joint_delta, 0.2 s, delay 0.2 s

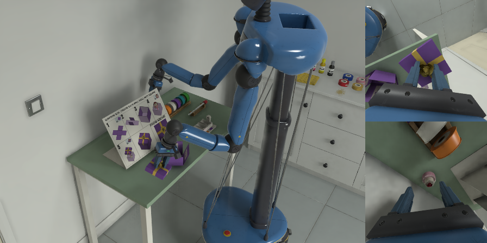R joints 19 25 80 13 -93 -44, 614 -350 128, 27 14 -95, -45 89 0, 67. L joints 20 0 122 2 -105 -81, 455 341 172, 30 7 -95, 84 46 30, 32. Torso joints 743. Base. Camera 217 1659 1356, 8 -82 -57, -99 -11 1

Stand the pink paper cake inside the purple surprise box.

R473521408497575507500 L500500500500500500494 B500500500
